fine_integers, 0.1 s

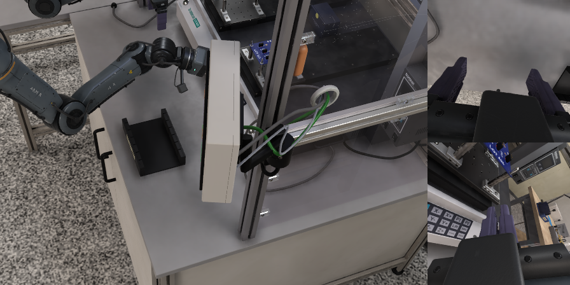R 703 -228 230, 89 -39 -26, 7 -45 89, 8. L 575 101 202, 0 0 -100, 0 -100 0, 94. Camera 164 -1332 1486, 25 55 -80, 94 -35 6
70325,-22848,23038,18352,7381,10631,756,57499,10150,20175,31408,1,-13,9400

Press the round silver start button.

69212,-25603,21847,21172,5383,10587,319,57515,10175,20190,31415,5,-12,9400
